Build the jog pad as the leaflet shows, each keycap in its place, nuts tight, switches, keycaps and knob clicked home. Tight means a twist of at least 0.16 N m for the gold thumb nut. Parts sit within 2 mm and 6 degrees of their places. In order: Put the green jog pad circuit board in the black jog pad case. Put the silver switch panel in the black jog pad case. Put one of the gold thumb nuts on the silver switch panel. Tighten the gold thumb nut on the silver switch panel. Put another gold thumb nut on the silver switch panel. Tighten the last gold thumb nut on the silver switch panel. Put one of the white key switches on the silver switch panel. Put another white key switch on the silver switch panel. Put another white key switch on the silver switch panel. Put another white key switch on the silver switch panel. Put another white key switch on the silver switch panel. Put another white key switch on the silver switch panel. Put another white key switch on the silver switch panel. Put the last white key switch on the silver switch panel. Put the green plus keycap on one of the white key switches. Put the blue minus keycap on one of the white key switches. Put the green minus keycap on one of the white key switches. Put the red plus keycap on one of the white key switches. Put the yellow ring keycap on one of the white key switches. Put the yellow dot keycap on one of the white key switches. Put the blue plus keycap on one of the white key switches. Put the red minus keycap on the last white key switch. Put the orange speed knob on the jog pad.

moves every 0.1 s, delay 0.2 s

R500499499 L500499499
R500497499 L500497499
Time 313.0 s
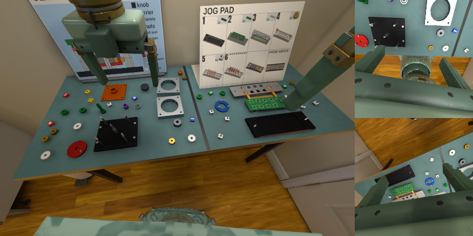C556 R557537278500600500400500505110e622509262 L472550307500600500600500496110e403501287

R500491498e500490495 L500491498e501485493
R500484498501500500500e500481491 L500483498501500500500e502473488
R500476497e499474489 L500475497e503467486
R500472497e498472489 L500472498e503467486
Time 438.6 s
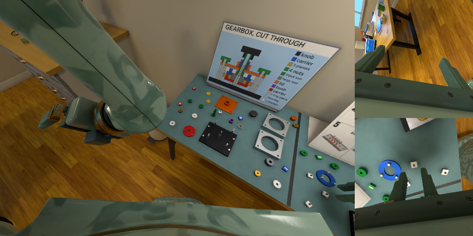C556 R634621254500600500434500425028e629538187 L440567285415553507553583518110e448477282

R500517499500503500500
R500521500500503500500
R500520500500503500500
R500517500
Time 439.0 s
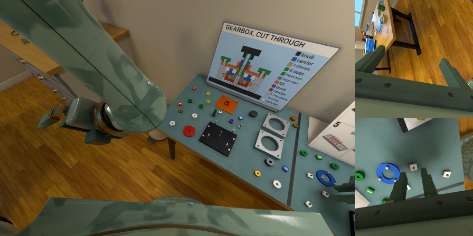C556 R634626254500600500432500427028e629538188 L440567285415553507553583518110e448477282

R500514500
R500508500
hold
R500500499
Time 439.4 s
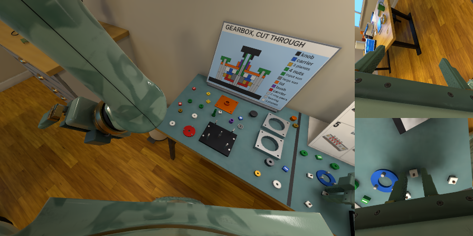C556 R634633254500600500430500428028e631540192 L440567285415553507553583518110e448477282

hold
R500500500500500500472
hold
hold
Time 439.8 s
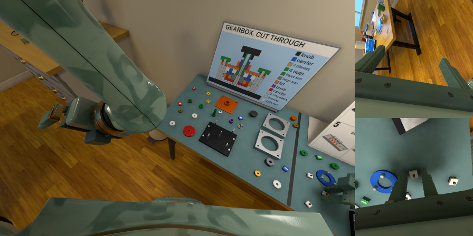C556 R634633254500600500430500428028e631540192 L440567285415553507553583518110e448477282

hold
R500498499
R500489499e497500494
R501479498e494498487
R508472490500497500500
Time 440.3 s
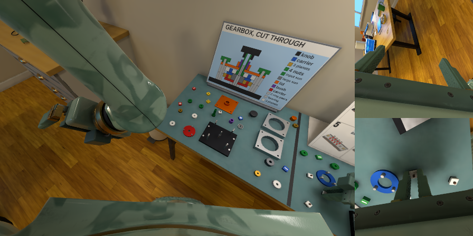C556 R634633254500600500430500428014e631540192 L440567285415553507553583518110e448477282

R517472480500494500500
R526479470500493500500
R532489464500493500500
R535497461500493500500
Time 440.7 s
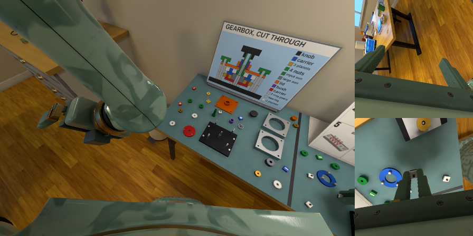C556 R638622249500600500433500426014e627537184 L440567284415553507553583518110e448476281

R535500461500493499500e488495484
R531503464500494499500e491499488
R525506471500495499500e494501492
R513510485500497499500
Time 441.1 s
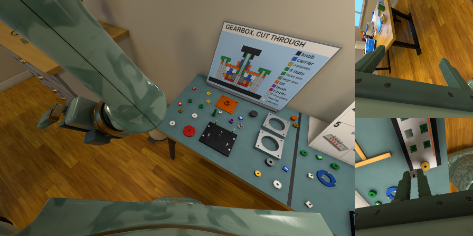C556 R652620234499600500441500419014e621533176 L440567284415553507553583518110e448476281

R502512498
R497511503
R496508504
R497505502
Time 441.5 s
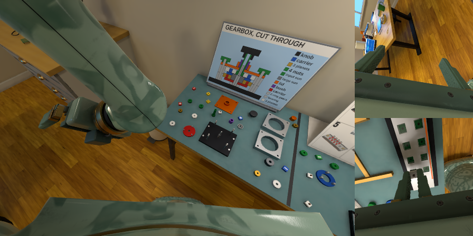C556 R658624227500600500445500416014e620535175 L440567285415553507553583518110e448477282

hold
hold
R500499500
hold
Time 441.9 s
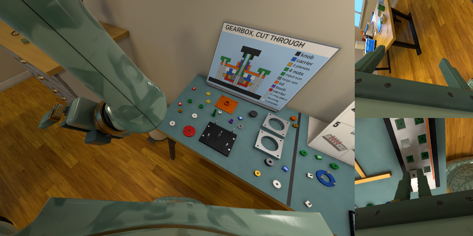C556 R657627228500600500445500416014e621536176 L440567285415553507553583518110e448477282

R500502501500499500500
R499505502
R498507502
R498506502
R499505501
R500504500
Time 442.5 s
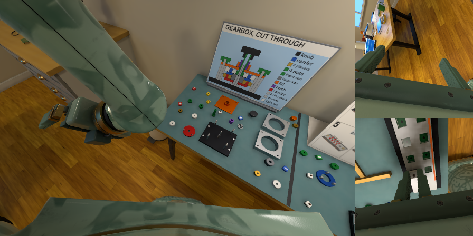C556 R657629228500600500446500416014e622537176 L440567285415553507553583518110e448477282

hold
hold
hold
R500503500
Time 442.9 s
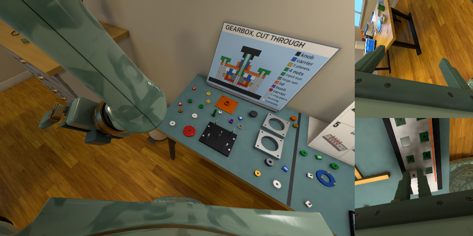C556 R656630229500600500446500416014e622537177 L440567285415553507553583518110e448477282

R500506500
R500509500
R501511500
hold
hold
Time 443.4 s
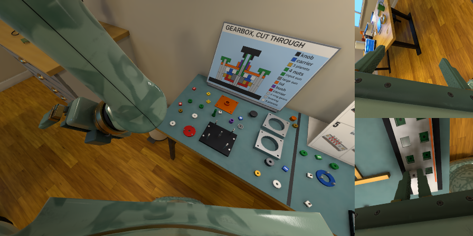C556 R657631229501600500446501416015e623538177 L440567285415553507553583518110e449477282

R501505500
R501501499
R501498500
R500496500e499501499
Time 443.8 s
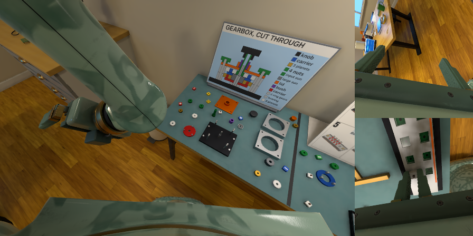C556 R657631229500600500446500416014e623538178 L440567285415553507553583518110e448477282

R501495500e499502499
hold
hold
hold
